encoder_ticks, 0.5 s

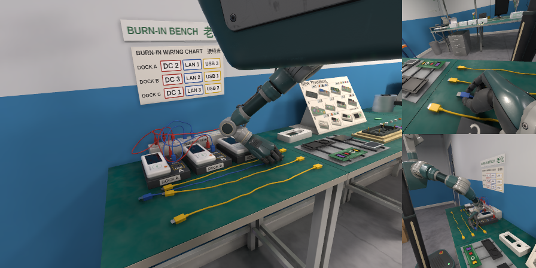R joints 49 55 -94 75 77 -104 -119, 288 -452 13, -25 -66 -71, -94 35 1, 1, tips 16 36 124, 16 61 127, 6 44 72, -10 40 64, -21 39 58. Torso joints 775. Base. Camera -6 211 345, 70 -64 -31, -69 -72 -7
2608,2679,979,2898,2926,863,700,1,16,36,124,16,61,127,6,44,72,-10,40,64,-21,39,58,775,0,0,2048

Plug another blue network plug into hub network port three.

2616,2695,983,2929,2926,853,712,0,17,55,118,19,39,118,6,44,67,-10,40,59,-20,40,54,774,0,0,2048
